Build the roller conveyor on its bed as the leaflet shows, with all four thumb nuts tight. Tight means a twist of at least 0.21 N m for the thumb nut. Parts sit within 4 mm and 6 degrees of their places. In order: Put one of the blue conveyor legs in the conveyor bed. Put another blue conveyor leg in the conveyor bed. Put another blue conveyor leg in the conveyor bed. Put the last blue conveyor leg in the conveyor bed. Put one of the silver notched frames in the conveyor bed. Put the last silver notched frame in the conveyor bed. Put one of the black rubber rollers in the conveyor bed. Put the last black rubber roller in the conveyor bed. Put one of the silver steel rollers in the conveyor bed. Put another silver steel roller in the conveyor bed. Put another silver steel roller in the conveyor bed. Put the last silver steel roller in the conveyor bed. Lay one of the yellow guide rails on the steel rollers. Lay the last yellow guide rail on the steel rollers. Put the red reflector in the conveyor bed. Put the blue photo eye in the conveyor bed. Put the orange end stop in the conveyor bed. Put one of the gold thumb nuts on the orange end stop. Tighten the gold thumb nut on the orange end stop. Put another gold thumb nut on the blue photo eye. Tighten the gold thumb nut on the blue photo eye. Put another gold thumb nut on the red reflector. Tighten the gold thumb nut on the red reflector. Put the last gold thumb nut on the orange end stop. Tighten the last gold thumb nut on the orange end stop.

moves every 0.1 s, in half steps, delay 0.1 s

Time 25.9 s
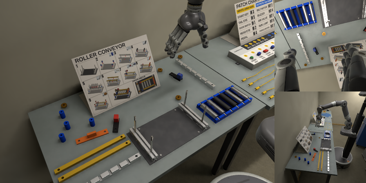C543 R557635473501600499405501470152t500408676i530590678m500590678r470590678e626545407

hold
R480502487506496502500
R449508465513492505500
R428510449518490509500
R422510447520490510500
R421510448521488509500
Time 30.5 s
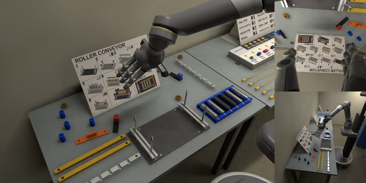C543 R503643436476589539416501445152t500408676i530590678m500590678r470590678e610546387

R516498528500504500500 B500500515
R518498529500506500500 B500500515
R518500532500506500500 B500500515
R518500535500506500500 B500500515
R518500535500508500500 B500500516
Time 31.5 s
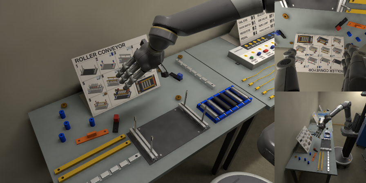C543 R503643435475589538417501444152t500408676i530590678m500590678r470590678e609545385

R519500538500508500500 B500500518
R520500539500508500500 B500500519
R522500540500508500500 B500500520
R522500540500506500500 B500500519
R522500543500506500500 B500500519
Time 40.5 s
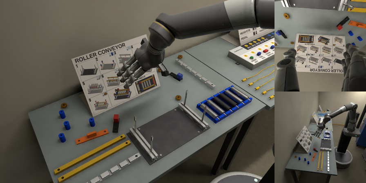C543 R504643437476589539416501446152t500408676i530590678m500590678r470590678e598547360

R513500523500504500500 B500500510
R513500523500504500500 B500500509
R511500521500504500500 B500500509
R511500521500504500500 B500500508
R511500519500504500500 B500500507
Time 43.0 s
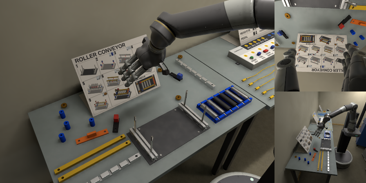C543 R505643439476589539415501447152t500408676i530590678m500590678r470590678e598547359

R509500505 B505500500
R511500506 B506500500
R511500509 B507500500
R511500509 B507500500
R514500508 B508500500
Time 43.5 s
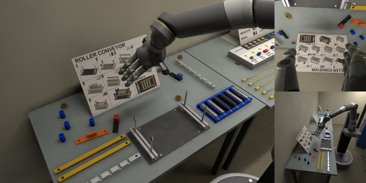C543 R505643439476589539415501447152t500408676i530590678m500590678r470590678e596547358

R517498508 B509500500
R517500508 B509500500
R515500510 B509500500
R519500512 B510500500
R520500513 B511500500
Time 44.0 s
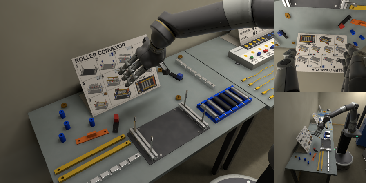C543 R505643440476589539415501447152t500408676i530590678m500590678r470590678e595545356

R519500512 B512500500
R521500512 B513500500
R523500513 B513500500
R522500514 B513500500
R523500516 B514500500
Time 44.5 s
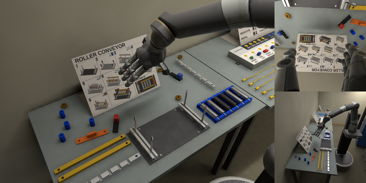C543 R505643440476589539415501447152t500408676i530590678m500590678r470590678e592544354

R525500514 B514500500
R526498515 B514500500
R528498517 B515500500
R526500515 B516500500
R526500515 B516500500
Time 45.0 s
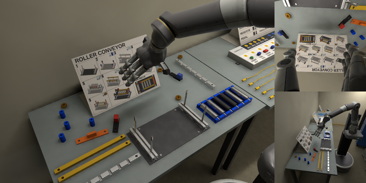C543 R505643440476589539415500447152t500408676i530590678m500590678r470590678e588542351

R528500517 B516500500
R529500518 B516500500
R529500518 B516500500
R528500517 B517500500
R529500518 B517500500
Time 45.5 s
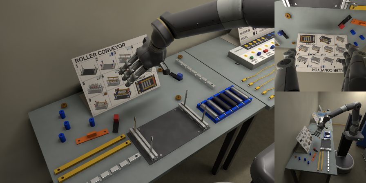C543 R505643440476589539415500447152t500408676i530590678m500590678r470590678e584541347

R529500518 B517500500
R531498519 B517500500
R531498519 B517500500
R529500518 B517500500
R529502518 B517500501
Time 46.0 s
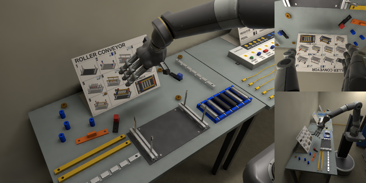C543 R505642440476589539415501447152t500408676i530590678m500590678r470590678e580540344

R529500518 B517500501
R529498518 B517500500
R529498518 B517500500
R529500518 B517500500
R528500517 B517500500
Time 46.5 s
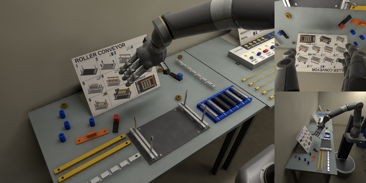C543 R505642440476589539415501447152t500408676i530590678m500590678r470590678e575539340

R528500517 B517500500
R529500518 B516500500
R528502517 B516500500
R528500517 B516500500
R526500515 B515500500
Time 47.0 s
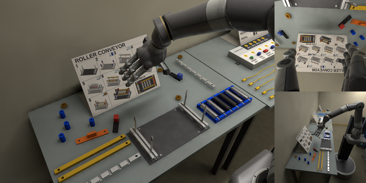C543 R505643440476589539415501447152t500408676i530590678m500590678r470590678e570539337

R526500515 B514500500
R528500517 B514500500
R525498514 B515500500
R520498513 B514500500
R522500514 B513500500
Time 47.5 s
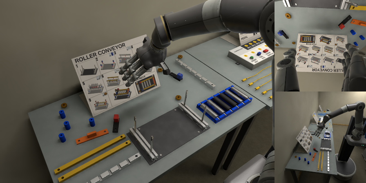C543 R505642439476589539415501447152t500408676i530590678m500590678r470590678e565539334

R523500516 B512500500
R523500513 B512500500
R520500510 B512500500
R519500512 B511500500
R517500511 B510500500
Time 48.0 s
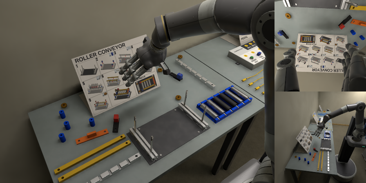C543 R505643440476589539415501447152t500408676i530590678m500590678r470590678e561539332

R517500511 B510500500
R515500510 B510500500
R514500508 B509500500
R514500508 B508500500
R514498508 B507500500
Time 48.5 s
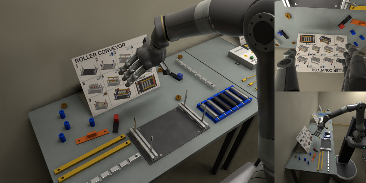C543 R505643440476589539415501447152t500408676i530590678m500590678r470590678e557539331

R512498507 B506500500
R511500506 B505500500
R509500505 B505500500
R506500505 B505500500
R505500504 B504500500
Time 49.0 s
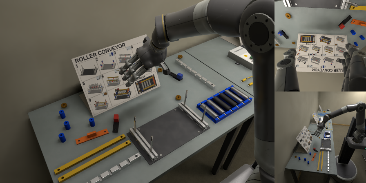C543 R505643440476589539415501447152t500408676i530590678m500590678r470590678e556539330

R506500502
R506500502 B502500500
hold
hold
R494500498
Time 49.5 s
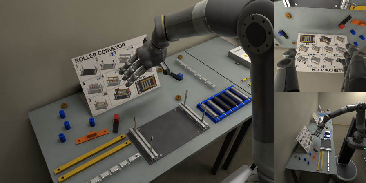C543 R505643439476589539415501447152t500408676i530590678m500590678r470590678e555539330

R494500498500498500500 B500500499
R495500496 B500500498
R497500498 B500500497
B501500496
R497500498 B501500495
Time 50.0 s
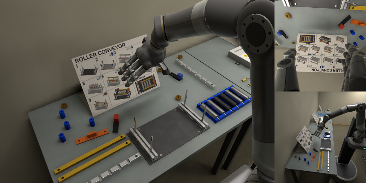C543 R505643440476589539415501447152t500408676i530590678m500590678r470590678e555539330

R495500496 B501500494
R495500496500498500500 B501500493
R494498495 B501500493
R491500493500496500500 B501500492
R488500493 B501500491
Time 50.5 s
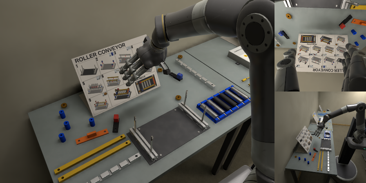C543 R506643440477589539415501448152t500408676i530590678m500590678r470590678e555539330

R488500493500498500500 B501500490
R486500492500496500500 B501500490
R485500490500496500500 B502500489
R485498490500496500500 B502500489
R483498489500496500500 B502500488
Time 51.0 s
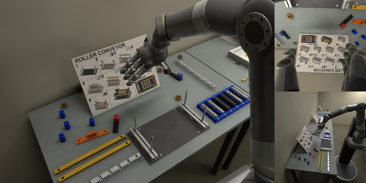C543 R507643441477589539414501448152t500408676i530590678m500590678r470590678e554539330

R484500488500496500500 B502500487
R484500488500494500500 B502500486
R481500488500494500500 B502500485
R480500487500494500500 B502500484
R477500484500494500500 B502500484
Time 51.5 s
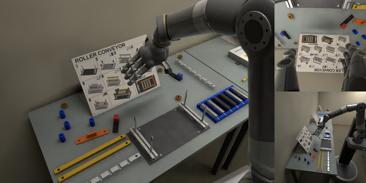C543 R508643441478589540414501449152t500408676i530590678m500590678r470590678e554539330

R477500484500494500500 B503500484
R475500483500494500500 B503500483
R474500485500494500500 B502500482
R474500485500494500500 B502500482
R475500483499492502500 B503500481
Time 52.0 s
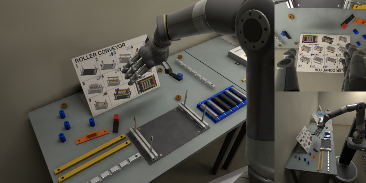C543 R509643442478589540414501450152t500408676i530590678m500590678r470590678e554538330

R472500481500492500500 B503500480
R471500482500494500500 B503500480
R471500482500492500500 B503500480
R469500481500492500500 B503500479
R468498480500492500500 B503500478
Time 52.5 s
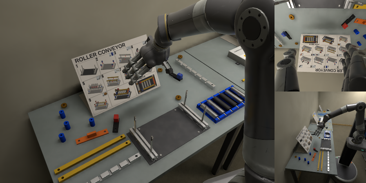C543 R509643442478589540413501450152t500408676i530590678m500590678r470590678e554538330

R469498478499492502500 B503500478
R469500478499492502500 B504500478
R466502478500490500500 B504500478
R463500479500490500500 B503500477
R466500478500492500500 B503500477
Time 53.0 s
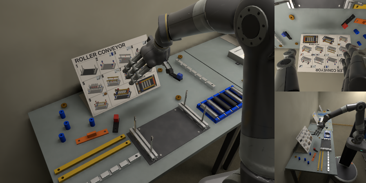C543 R509643442478589540413501450152t500408676i530590678m500590678r470590678e553537331

R468500480500492500500 B504500476
R464500477500490500500 B504500476
R463500476500490500500 B503500476
R464498477500490500500 B503500476
R464498477500490500500 B504500476
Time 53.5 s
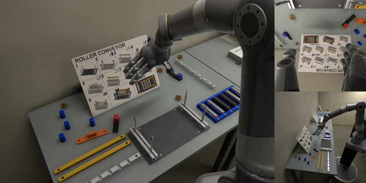C543 R510643442478589540413501450152t500408676i530590678m500590678r470590678e553537331

R462500478500490500500 B504500475
R462500478500490500500 B504500475
R464500477499490502500 B503500475
R461500475499490502500 B503500475
R460500476500490500500 B504500475
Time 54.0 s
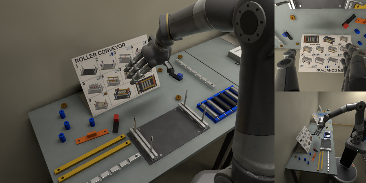C543 R511643442478589540413501451152t500408676i530590678m500590678r470590678e553536331

R460500476500490500500 B504500476
R461500475500490500500 B504500476
R463500476500490500500 B504500475
R462500478500490500500 B503500475
R462500478500490500500 B503500475
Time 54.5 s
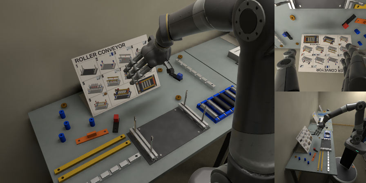C543 R510643442478589540413501451152t500408676i530590678m500590678r470590678e552536331

R463500476499490502500 B504500475
R461500475499490502500 B504500476
R460500476500490500500 B504500476
R463498476500490500500 B503500476
R463498476500492500500 B503500476
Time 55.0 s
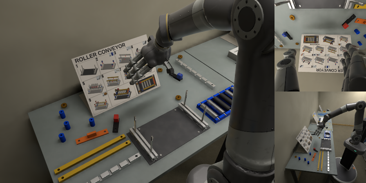C543 R510643442478589540413501450152t500408676i530590678m500590678r470590678e552535331

R464500477500492500500 B504500477
R462502478500490500500 B504500477
R462502478499490502500 B503500477
R466500478499490502500 B503500477
R466498478500490500500 B503500478
